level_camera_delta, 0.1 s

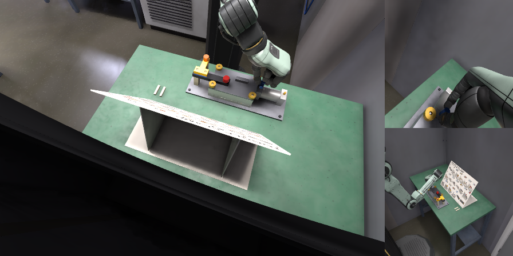R 233 497 389, 4 100 -1, 98 -4 -21, 2, tips 20 41 149, 21 70 150, 8 54 76, -13 52 68. Base. Camera 1405, -1 92 40, 100 1 0

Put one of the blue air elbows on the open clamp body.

R500501500500500500498t501511497i501489497m500500501r500500500 B500500500
